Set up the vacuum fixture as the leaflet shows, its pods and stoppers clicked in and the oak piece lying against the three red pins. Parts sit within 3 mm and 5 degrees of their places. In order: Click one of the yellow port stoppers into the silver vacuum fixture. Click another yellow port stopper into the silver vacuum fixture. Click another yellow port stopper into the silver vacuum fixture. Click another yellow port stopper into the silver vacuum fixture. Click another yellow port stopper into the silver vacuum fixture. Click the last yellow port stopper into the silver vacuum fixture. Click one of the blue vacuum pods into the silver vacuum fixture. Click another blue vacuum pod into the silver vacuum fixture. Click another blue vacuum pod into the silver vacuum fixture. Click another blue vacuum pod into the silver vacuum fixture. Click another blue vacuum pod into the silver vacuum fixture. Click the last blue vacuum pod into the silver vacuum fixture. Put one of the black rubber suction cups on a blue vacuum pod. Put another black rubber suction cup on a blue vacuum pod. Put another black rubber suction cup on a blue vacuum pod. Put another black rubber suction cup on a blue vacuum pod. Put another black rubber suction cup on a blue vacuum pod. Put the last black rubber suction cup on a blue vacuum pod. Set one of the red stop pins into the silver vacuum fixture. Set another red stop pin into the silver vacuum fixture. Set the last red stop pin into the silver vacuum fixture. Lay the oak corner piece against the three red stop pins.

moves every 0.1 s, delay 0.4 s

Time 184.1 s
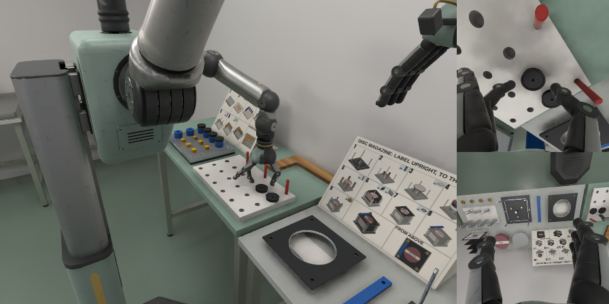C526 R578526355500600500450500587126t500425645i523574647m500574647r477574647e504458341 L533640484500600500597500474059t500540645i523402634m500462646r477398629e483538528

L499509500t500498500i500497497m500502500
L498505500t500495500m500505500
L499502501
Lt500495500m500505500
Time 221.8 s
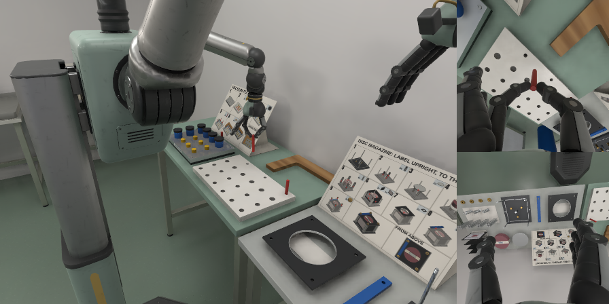C526 R578526355500600500450500587126t500425645i523574647m500574647r477574647e504458341 L526610531500600500593500464007t500515644i523415642m500490647r477413641e459512551

L473499546501511501500t500490496m500515493r500503502
L473500545501511501500t500489496i500501500m500517492r500505502
L473500545500511500500t500488495i500502500m500519491r500504502
L472500546500511500500t500487495m500520490r500502501e481498505
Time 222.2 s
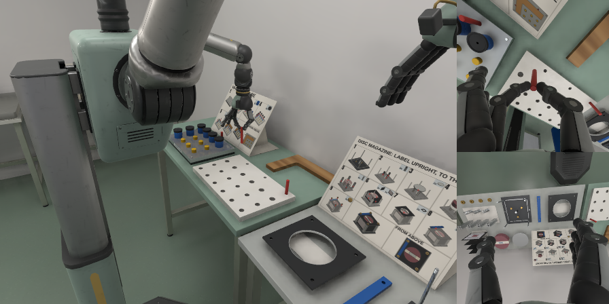C526 R578526355500600500450500587126t500425645i523574647m500574647r477574647e504458341 L516609549500600501588501452007t500515644i523420644m500490647r477415642e446510559

L472500546501510500500t500486494m500521489r500502501
L473499545501509500500
L473499545501509501500t500487494r500501500
L473499546501508501500
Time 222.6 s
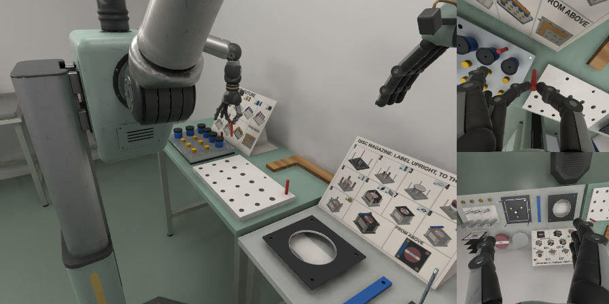C526 R578526355500600500450500587126t500425645i523574647m500574647r477574647e504458341 L504609569499600501579502438006t500514644i523421645m500490646r477420644e435510563

L473499546501507500500
L473499545501507500500
L473503543500506500500
L477514538500504500500
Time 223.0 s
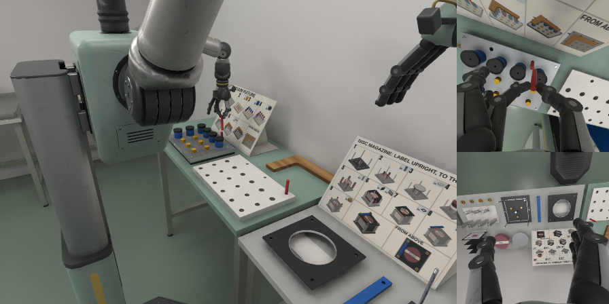C526 R578526355500600500450500587126t500425645i523574647m500574647r477574647e504458341 L491610592498600501567502426006t500514644i523423645m500490646r477422645e428510565

L482526531501502500500
L489531519
L494529508
L498521501
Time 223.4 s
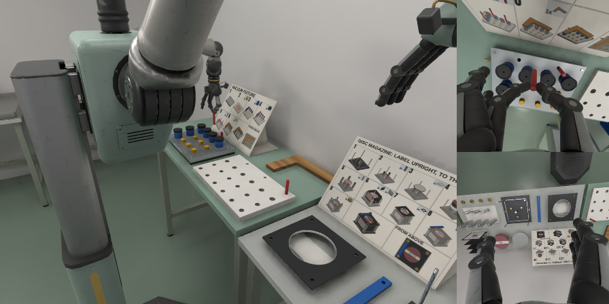C526 R578526355500600500450500587126t500425645i523574647m500574647r477574647e504458341 L480610612498600502559502419006t500514644i523423645m500490646r477422645e427512566

L498513498
L499505498
hold
hold
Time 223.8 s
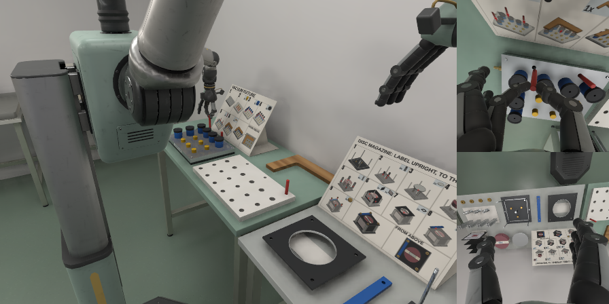C526 R578526356500600500450500587126t500425645i523574647m500574647r477574647e504458341 L475623621498600502558503418006t500514644i523423645m500490646r477422645e431521566

hold
hold
L499499498
L499499497
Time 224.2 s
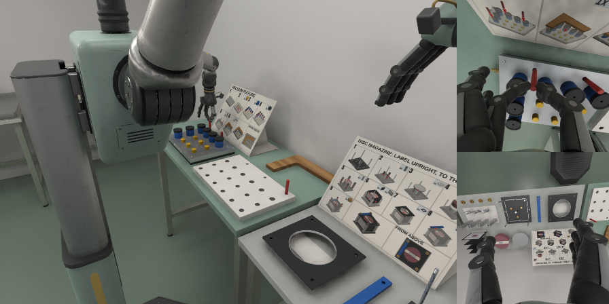C526 R578526355500600500450500587126t500425645i523574647m500574647r477574647e504458341 L475626621498600502558503418006t500514644i523423645m500490646r477422645e431523566

hold
hold
hold
L500499499
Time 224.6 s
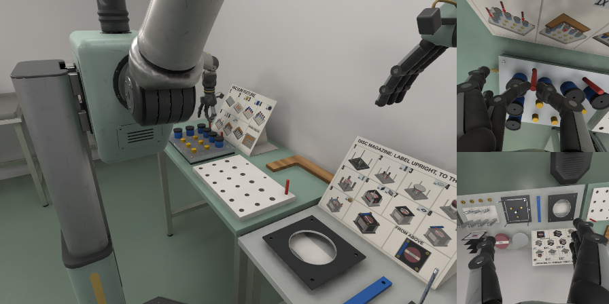C526 R578526356500600500450500587126t500425645i523574647m500574647r477574647e504458341 L475626621498600503558503418006t500514644i523423645m500490646r477422645e431523566

L500499499501501501500
L499500499502501502500
L499501499501500501500
L499502499
L499502499
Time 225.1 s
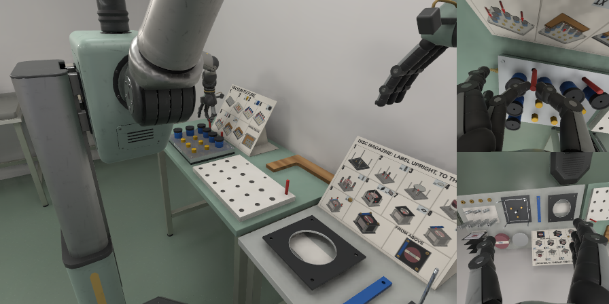C526 R578526356500600500450500587126t500425645i523574647m500574647r477574647e504458341 L475626621498600503558503418006t500514644i523423645m500490646r477422645e431523566

L499503499
L499503499
hold
hold
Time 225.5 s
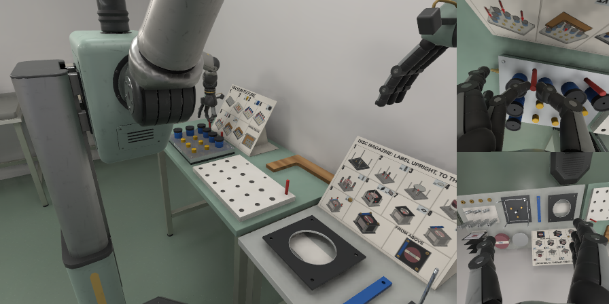C526 R578526355500600500450500587126t500425645i523574647m500574647r477574647e504458341 L475627621497600504557505418006t500514644i523423645m500490646r477422645e432523566

hold
L499500499
L499503499
L499504498
L499504499
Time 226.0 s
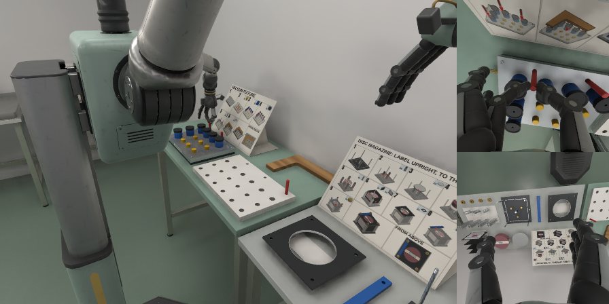C526 R578526356500600500450500587126t500425645i523574647m500574647r477574647e504458341 L475629621497600504557505418006t500514644i523423645m500490646r477422645e432524566

L498505499
L499505499t500489496m500519491r500501500
L499504499t500495498i500501501m500511496r500502501
L499502499i500500501m500510496
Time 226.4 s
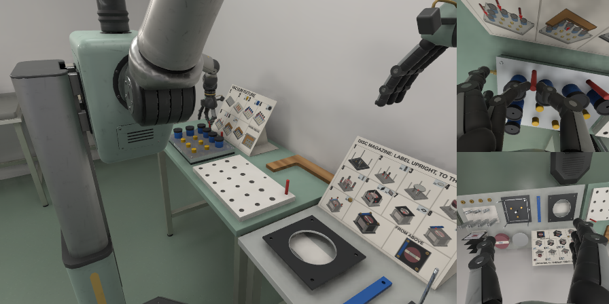C526 R578526356500600500450500587126t500425645i523574647m500574647r477574647e504458341 L475630621497600504557505418006t500514644i523423645m500490646r477422645e433525566

hold
hold
hold
Lt500495499m500508497r500499500
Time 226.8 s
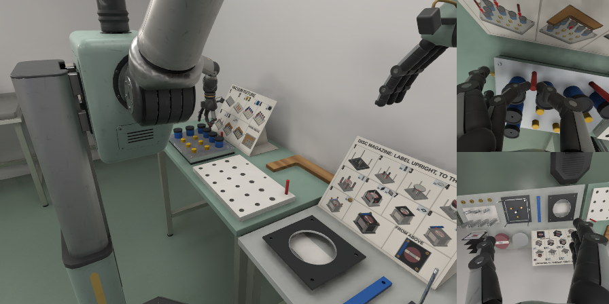C526 R578526356500600500450500587126t500425645i523574647m500574647r477574647e504458341 L475633621497600504557505418006t500514644i523423645m500490646r477423645e433527565

L499498499t500498500m500503499
Lt500501500m500499500r500501500
L499499499r500501500
hold
Lt500501500m500499500
Lt500503500m500498500
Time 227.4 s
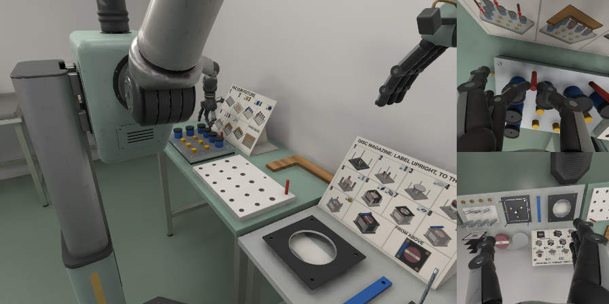C526 R578526355500600500450500587126t500425645i523574647m500574647r477574647e504458341 L475632621497600504557505418008t500515645i523423646m500489647r477422646e433526565

L499498499t500508500i500493496m500492500r500492496
L499492499t500506500i500486492r500484491
L500484497i500481488r500483491
L505479489t500501500i500484490r500484490
L510479479500499500500i500488492r500489492
L518485467500497500500i500493495
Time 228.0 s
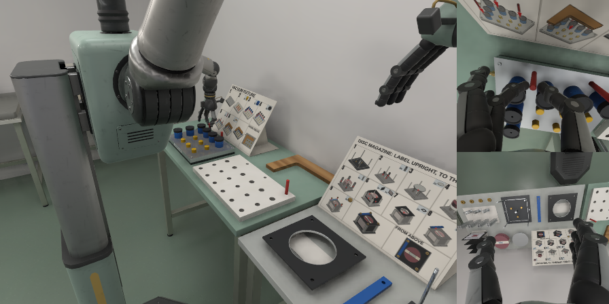C526 R578526355500600500450500587126t500425645i523574647m500574647r477574647e504458341 L475632621497600504557505418015t500519645i523422645m500485647r477422645e433526565

L523494458500496500500r500496496
L526498453500495500500i500498498
L527499452499494500500r500498498
L526499454499494499500r500498498
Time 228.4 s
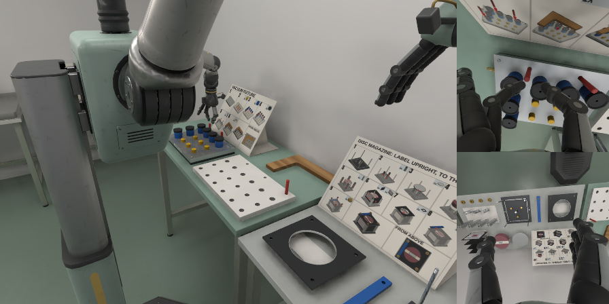C526 R578526356500600500450500587126t500425645i523574647m500574647r477574647e504458341 L477625616497600504558505419024t500522645i523401632m500480647r477402633e430521566

L525500454499494499500
L524499454499493500500
L525499453499493500500
L526499452500493499500r500497498
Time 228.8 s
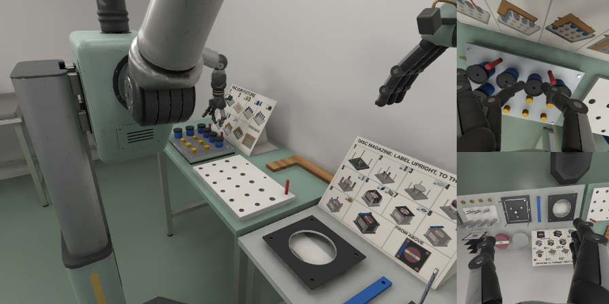C526 R578526355500600500450500587126t500425645i523574647m500574647r477574647e504458341 L488623597497600504564505423025t500522645i523398630m500480647r477401632e430518566

L525500453500492499500
L525500453499491499500r500496496
L525499453499491499500
L526498454499492499500
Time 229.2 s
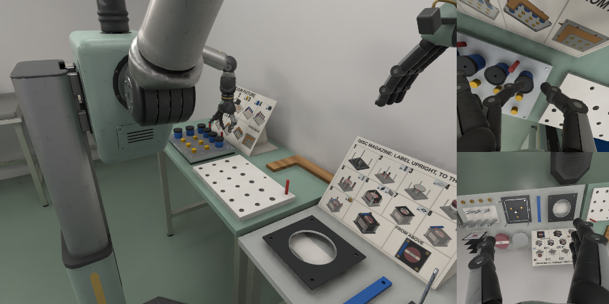C526 R578526355500600500450500587126t500425645i523574647m500574647r477574647e504458341 L500623577497600503571504430025t500522645i523397629m500480647r477402633e436519564

L526499453499492500500
L526499454499491500500
L526499454500491499500
L525499453500491499500
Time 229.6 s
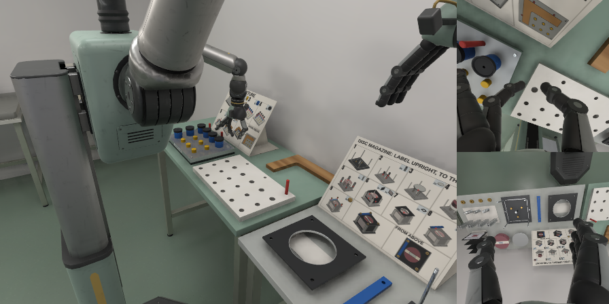C526 R578526355500600500450500587126t500425645i523574647m500574647r477574647e504458341 L511623557498600502580503440025t500522645i523397629m500480647r477399630e446520560

L526499453499492499500
L526500454499493499500e533498472
L526499454500493499500e534493467
L525498456500493499500e531498467
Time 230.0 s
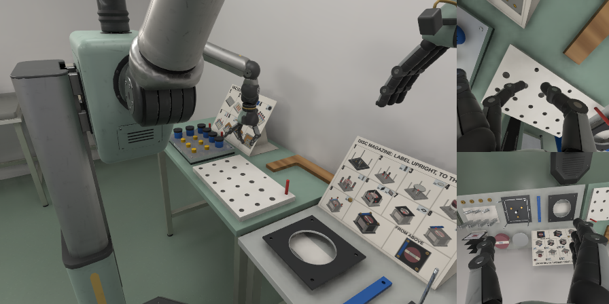C526 R578526355500600500450500587126t500425645i523574647m500574647r477574647e504458341 L523623537498600501587502451025t500522645i523397629m500480647r477398629e459522553

L524499455499494499500
L525499454499494499500
L525501453500495499500
L525501454500495499500
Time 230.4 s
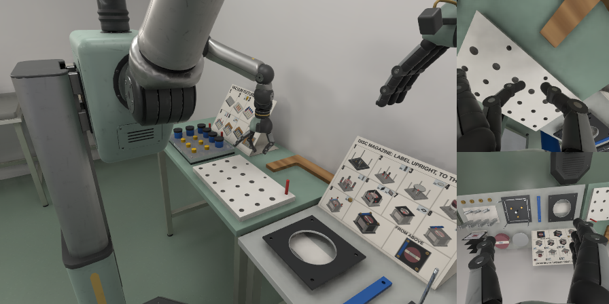C526 R578526355500600500450500587126t500425645i523574647m500574647r477574647e504458341 L535623516499600501592501461025t500522645i523397629m500480647r477398629e473522541

L524502456500495500500
L521505463
L516508470
L508510482
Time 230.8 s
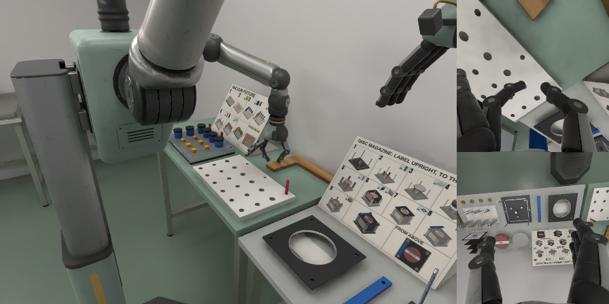C526 R578526355500600500450500587126t500425645i523574647m500574647r477574647e504458341 L547623496500600500595500470025t500522645i523397629m500480647r477398629e485524526

L502510492
L499507499
hold
hold
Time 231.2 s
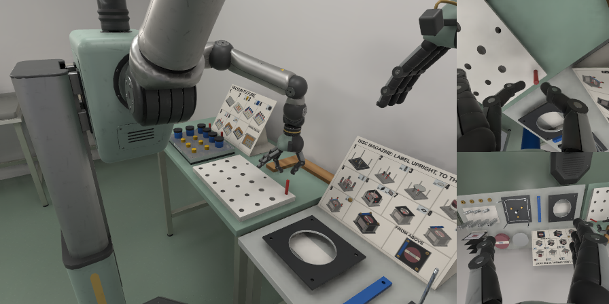C526 R579526355500600500450500587126t500425645i523574647m500574647r477574647e504458341 L556626479499600500597501474025t500522645i523397629m500480647r477398629e493528507

L499499500500500499500
hold
L498499500
hold
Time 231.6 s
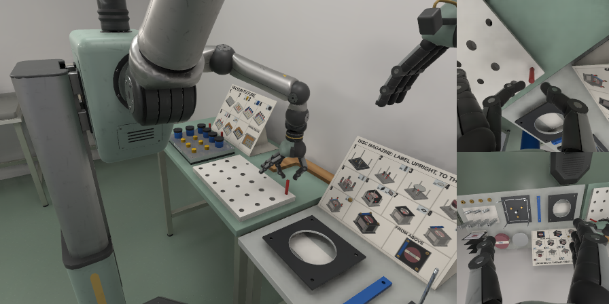C526 R578526355500600500450500587126t500425645i523574647m500574647r477574647e504458341 L557629477499600500597501474025t500522645i523397629m500480647r477398629e494531504

L496501502
L495503504
L495507503
L497510501
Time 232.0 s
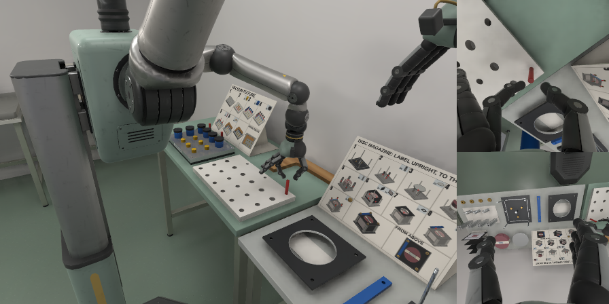C526 R578526355500600500450500587126t500425645i523574647m500574647r477574647e504458341 L558629477500600500597500474025t500522645i523397629m500480647r477398629e494531504

L498509500
L498506500t500498500m500503499
L498503500t500495500m500506500
hold
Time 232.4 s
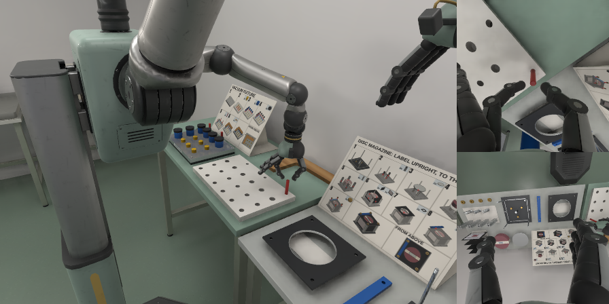C526 R578526355500600500450500587126t500425645i523574647m500574647r477574647e504458341 L557631478500600500597500474025t500522645i523397629m500480647r477398629e493532506

Lt500495500m500505500
L498499501t500495500m500506500
Lt500495500m500506500
Lt500495500m500506500
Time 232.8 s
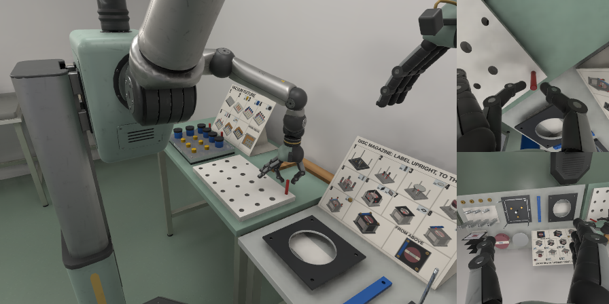C526 R578526355500600500450500587126t500425645i523574647m500574647r477574647e504458341 L556634478500600500597500474021t500521645i523397629m500482647r477398629e493534505

Lt500498499m500505498
L498498501t500493497i500504503m500513494r500503503
L498493501t500487494i500506505m500521489r500506505
L498485501t500485493i500506505m500522488r500506505
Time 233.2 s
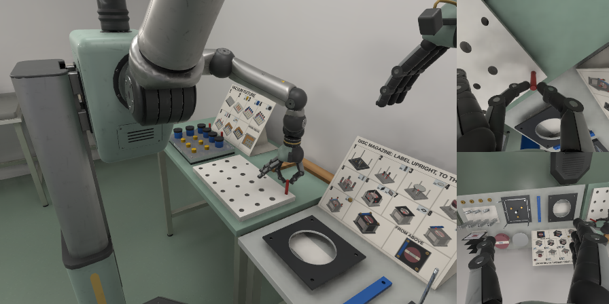C526 R578526355500600500450500587126t500425645i523574647m500574647r477574647e504458341 L556635478500600500597500474009t500515645i523397629m500488647r477398629e493534505

L496475501i500506505m500522489r500506505
L494468504i500506505r500506505
L486464515500499500500i500507505r500507505e492469521
L476465525499498500500i500507504r500507504e485467533
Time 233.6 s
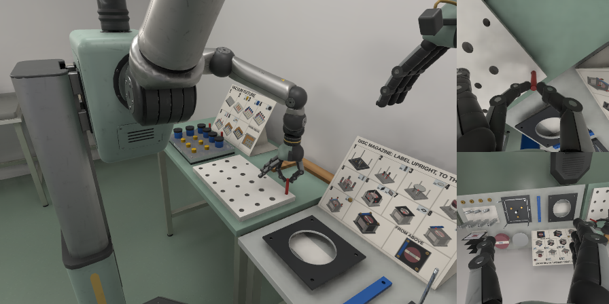C526 R578526355500600500450500587126t500425645i523574647m500574647r477574647e504458341 L556633478500600500597500474006t500514645i523402632m500490646r477401632e493533505

L469472534499496501500i500506504r500507504e479471539
L466481539500495501500i500507504r500507504e476476539
L464489541500494501500i500507504r500507504e473485539
L463493541500494501500i500504502r500507504e470492540
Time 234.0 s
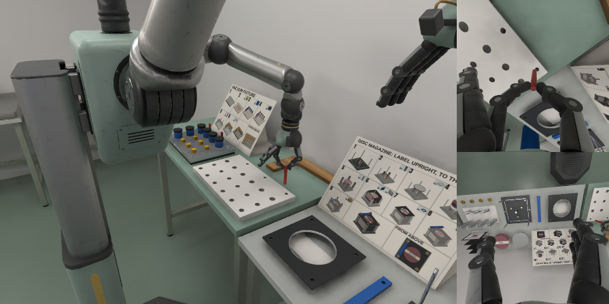C526 R578526355500600500450500587126t500425645i523574647m500574647r477574647e504458341 L553619482501600501597499475006t500514644i523409638m500490646r477409638e491523512

L463497541500493501500i500503501e468497538
L463498542500493501500e466497536
L463500542500493501500i500503501r500502501e465499533
L462499542500492501500i500503501r500501500e462499531
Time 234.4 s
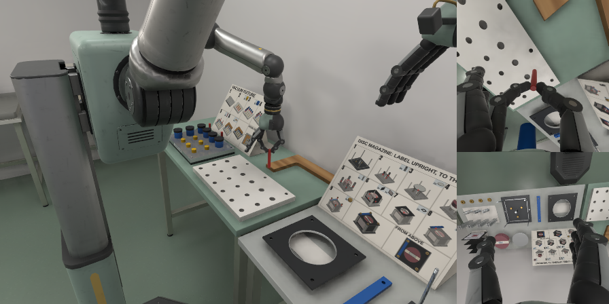C526 R578526355500600500450500587126t500425645i523574647m500574647r477574647e504458341 L538612499500600500599500483006t500514644i523417643m500490646r477417643e480513531

L462499542500491501500e461500528
L463499542500491501500e460501525
L463500541500490501500e460501522
L463500541500490501500e459502520
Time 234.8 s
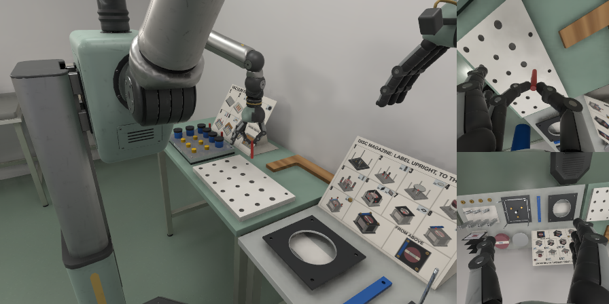C526 R578526355500600500450500587126t500425645i523574647m500574647r477574647e504458341 L523611517499600500600501494006t500514644i523420644m500490646r477421645e465511547

L463499541500490500500e459502517
L463499541500490501500
L463498542500490501500
L464498542500490501500
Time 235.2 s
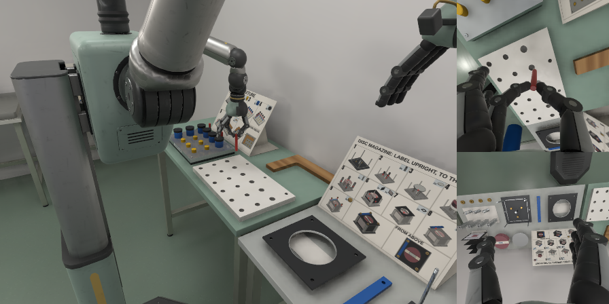C526 R578526355500600500450500587126t500425645i523574647m500574647r477574647e504458341 L507611535499600500600501508006t500514644i523422645m500490646r477421645e447511559

L463499542500490501500
L463500541500490500500
L463500540500490500500e465504502
L463500540500491501500
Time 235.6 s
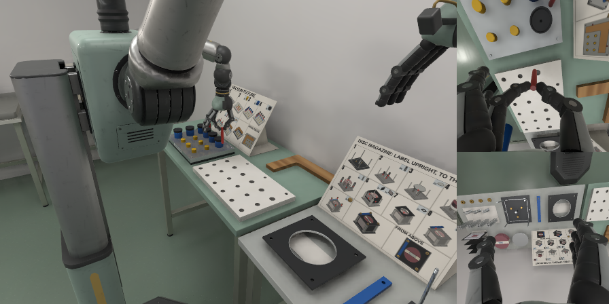C526 R578526355500600500450500587126t500425645i523574647m500574647r477574647e504458341 L491611553498600499597502523006t500514644i523422645m500490646r477421645e428513565

L463499541501492501500
L463500541501492501500
L463499541500492500500
L464499540500493500500
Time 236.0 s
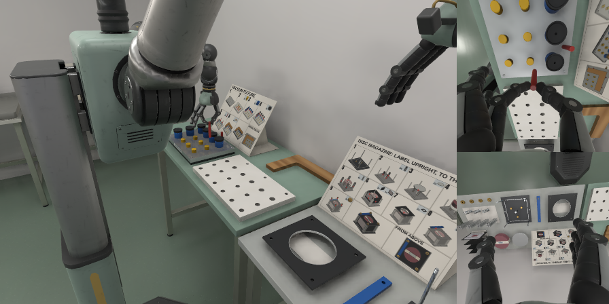C526 R578526355500600500450500587126t500425645i523574647m500574647r477574647e504458341 L476611571498600498593503537006t500514644i523422645m500490646r477421645e410515568

L464499540501494501500
L464499540501494501500
L464500540501494501500
L465502538501495501500
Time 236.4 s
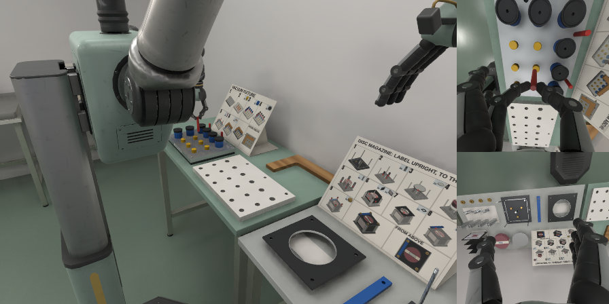C526 R578526355500600500450500587126t500425645i523574647m500574647r477574647e504458341 L462611587497600498588503547006t500514644i523422645m500490646r477421645e397519567

L468509534
L473517529500499500500
L484524518e510502502
L494527507
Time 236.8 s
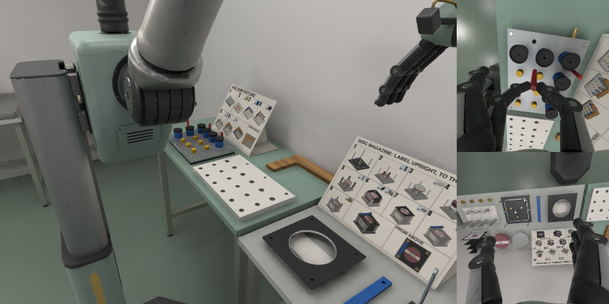C526 R578526356500600500450500587126t500425645i523574647m500574647r477574647e504458341 L444612607497600497583504555006t500514644i523422645m500490646r477421645e391521566

L498521501
L499514499501499500500
L500505498
hold
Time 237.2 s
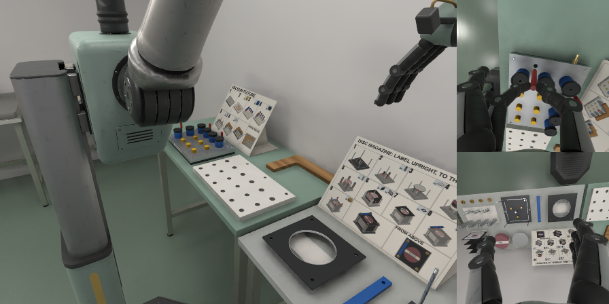C526 R578526356500600500450500587126t500425645i523574647m500574647r477574647e504458341 L435620618497600497582505557006t500514644i523422645m500490646r477421645e393523567

hold
L500499499
hold
L501499499
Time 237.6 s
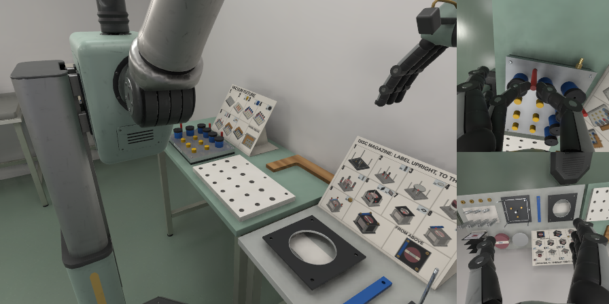C526 R578526356500600500450500587126t500425645i523574647m500574647r477574647e504458342 L435626619497600497582504558006t500514644i523422645m500490646r477421645e395525567

L502500498
L502501498
L500501498
L499501499
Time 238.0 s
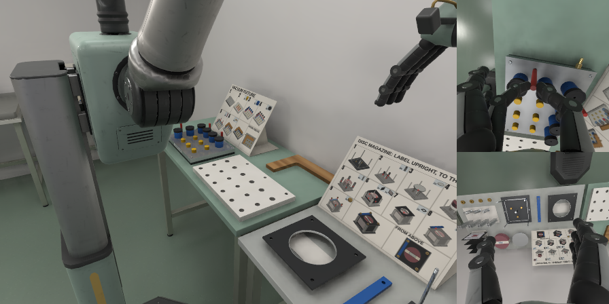C526 R578526356500600500450500587126t500425645i523574647m500574647r477574647e504458342 L435626619497600497582504558006t500514644i523422645m500490646r477421645e395525567

L499502499
L499502499
L499502499
L500502499
